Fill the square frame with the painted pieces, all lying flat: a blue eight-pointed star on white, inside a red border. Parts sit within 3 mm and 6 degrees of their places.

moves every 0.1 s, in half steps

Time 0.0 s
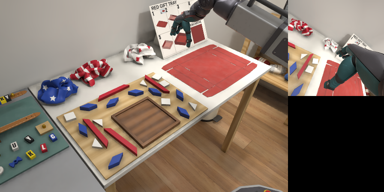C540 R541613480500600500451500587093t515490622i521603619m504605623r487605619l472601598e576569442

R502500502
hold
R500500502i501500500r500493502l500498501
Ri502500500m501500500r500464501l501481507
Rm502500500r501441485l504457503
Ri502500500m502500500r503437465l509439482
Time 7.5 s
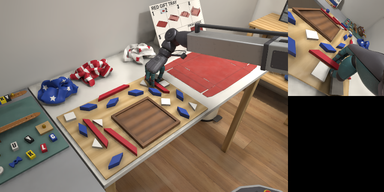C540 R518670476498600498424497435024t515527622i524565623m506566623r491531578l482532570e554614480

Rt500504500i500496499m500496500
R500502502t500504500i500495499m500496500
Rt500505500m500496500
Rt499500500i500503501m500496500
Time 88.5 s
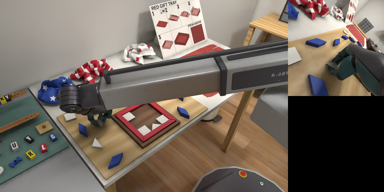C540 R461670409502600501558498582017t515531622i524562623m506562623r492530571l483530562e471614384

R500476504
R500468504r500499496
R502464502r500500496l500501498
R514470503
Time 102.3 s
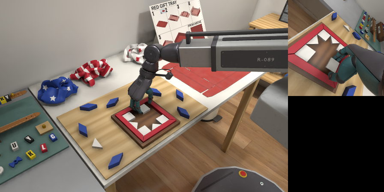C540 R505665428520597516427526437047t515516622i524578623m506578623r492529571l482531564e535603432

R516500518r500502505l501500505
R512500515r500501503
R509500511r499501503l500501502
R507500507r500500502l500501502
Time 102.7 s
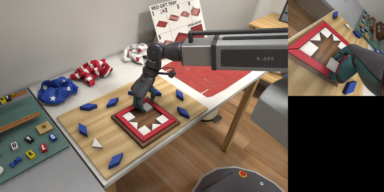C540 R507666431520597516427526437046t515517622i524578623m506578623r492531576l483531568e538603434

hold
Rr500500501l500501502
R500498502l500501502
R498498498m500499499
R498500498
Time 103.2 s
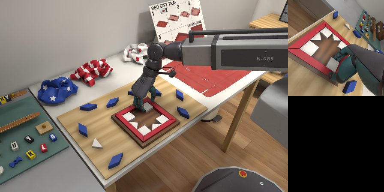C540 R508665431520597516427526437046t515517622i524578623m506578623r491531578l482532570e538603434

hold
hold
hold
R498478500
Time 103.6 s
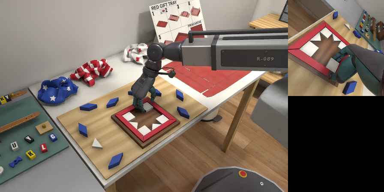C540 R507665431520597516427526437046t515517622i524578623m506578622r491531578l482532570e538603434

R496462498
R498470500
R500490502
hold
hold
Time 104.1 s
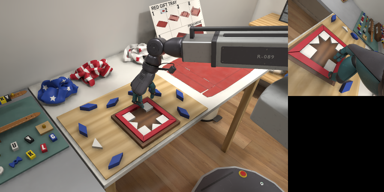C540 R507660430520597516427526437046t515517622i524578623m506578622r491531578l482532570e537599434

B496499500
B484497500
B469494500
B459491500
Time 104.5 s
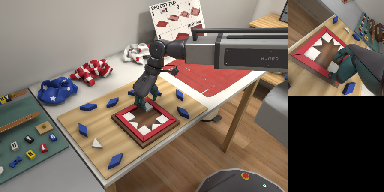C540 R509661428521597516427526437046t515517622i524578623m506578622r491531578l482532570e542599429

B459491500
B468493500
B483497500
hold
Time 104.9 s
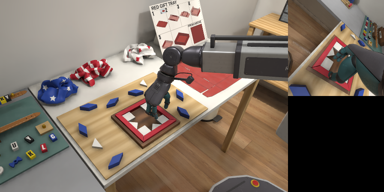C540 R521660415520597517427526437046t515517622i524578623m506578622r491531578l482532570e550599419

hold
hold
hold
hold
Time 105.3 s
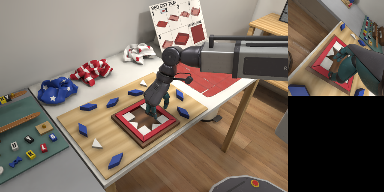C540 R520660415520597516427526437046t515517622i524578623m506578622r491531578l482532570e551599418

hold
hold
R498496516498502502500t500503500i500497500m500498501
R493492533496506504500t500505500i500495500m500496501
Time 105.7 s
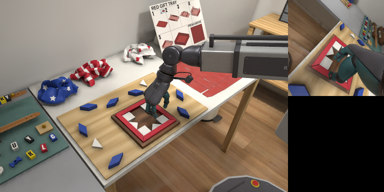C540 R520660416520597516426526438045t515517622i524578623m506577623r491531578l482532570e551599419

R486488562495510507500i500495500m500496500
R479486585493512509500t500504500i500496500m500496500
R476488601493516511500t500503499i500497500m500497499r500500499
R475492605493518511500t500500499i500499500m500499500
